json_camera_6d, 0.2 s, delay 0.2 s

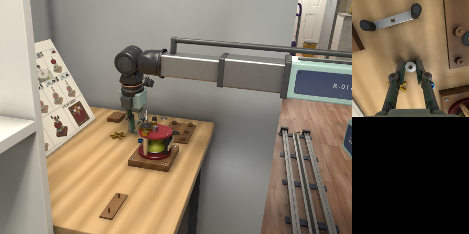R -126 34 1125, 3 87 50, 90 20 -39, 23. Base. Camera 466, 4 -93 -36
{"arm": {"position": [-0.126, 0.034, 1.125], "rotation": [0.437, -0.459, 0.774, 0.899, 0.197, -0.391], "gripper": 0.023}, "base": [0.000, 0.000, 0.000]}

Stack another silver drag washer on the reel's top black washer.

{"arm": {"position": [-0.125, 0.027, 1.122], "rotation": [0.436, -0.459, 0.774, 0.899, 0.197, -0.390], "gripper": 0.021}, "base": [0.000, 0.000, 0.000]}
